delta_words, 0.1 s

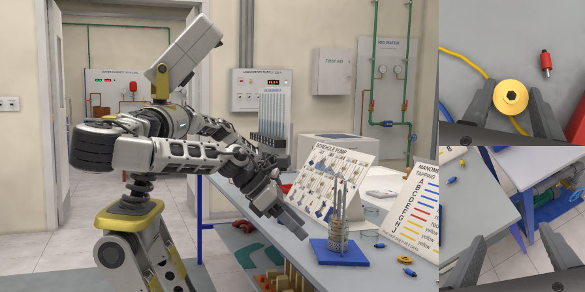R 177 289 819, 71 69 -8, -12 0 -99, 65. L 293 456 1959, 47 69 54, 75 1 -66, 41. Base. Camera 476, 0 13 99, 100 -1 0

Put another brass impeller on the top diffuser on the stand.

R right 0 L left 1 up 22 near 8 tipaway 0 close 10
